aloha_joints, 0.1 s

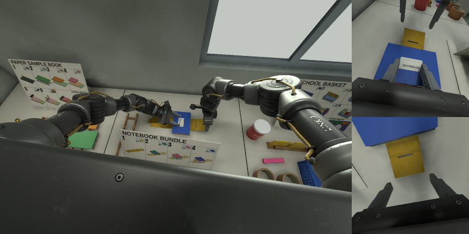R joints 67 4 -114 61 -63 -12 58, 508 -113 59, 0 -10 -100, 100 4 0, 90. L joints 47 19 -94 51 -22 31 30, 506 52 40, 1 -83 -56, -100 -2 0, 50. Torso joints 906. Base. Head 9 62. Camera 113 8 823, 47 7 -88, 15 -99 0
[0.814, 0.338, -1.645, 0.892, -0.390, 0.542, 0.525, 0.45, 1.166, 0.062, -1.981, 1.064, -1.092, -0.206, 1.015, 0.82, 0.906, 0.000, 0.000, 0.000, 0.149, 1.081]

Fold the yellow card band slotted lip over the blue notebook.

[0.813, 0.334, -1.649, 0.885, -0.393, 0.539, 0.526, 0.45, 1.157, 0.174, -1.941, 1.153, -0.984, -0.186, 0.953, 0.79, 0.906, 0.000, 0.000, 0.000, 0.149, 1.081]
